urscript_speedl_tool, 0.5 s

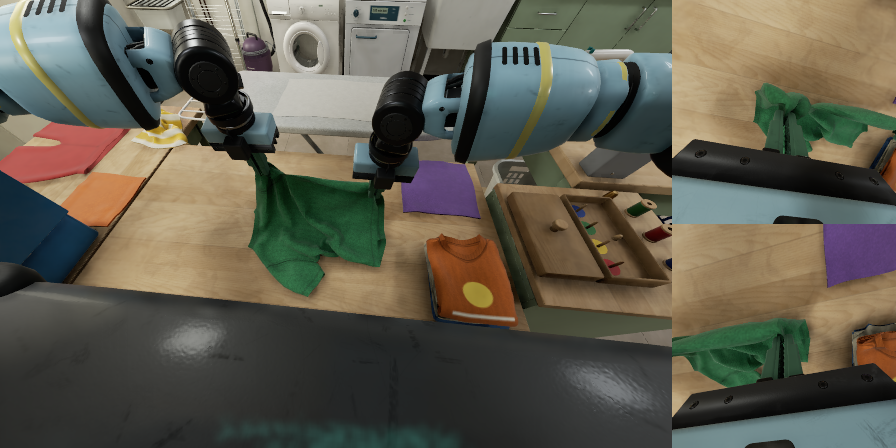R 86 382 329, -2 99 14, 100 3 -8, 4. L -158 336 356, 4 99 15, 100 -2 -9, 5. Base. Head 6 57. Camera 1330, 0 84 54, 100 0 0

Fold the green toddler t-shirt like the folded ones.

speedl(in_tool([0.065, 0.005, 0.081, 0.00, 0.03, 0.01]), a=5) # right
rq_move(255) # right
speedl(in_tool([0.074, -0.001, 0.094, -0.01, 0.07, -0.01]), a=5) # left
rq_move(251) # left
set_base([0.000, 0.000, 0.000])
set_head([0.00, 0.00])
